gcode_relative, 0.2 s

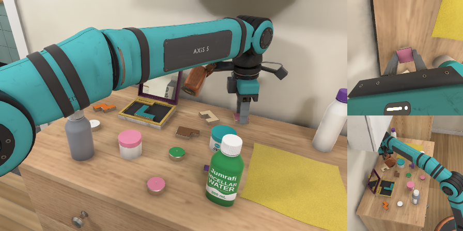R 720 -506 38, 2 -10 -99, -98 -20 0, 39. Camera 92 -449 404, 82 18 -54, 25 -97 5

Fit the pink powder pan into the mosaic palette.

G91 G1 X0.0 Y0.0 Z1.6 A0.0 B0.0 C0.0 S32.5
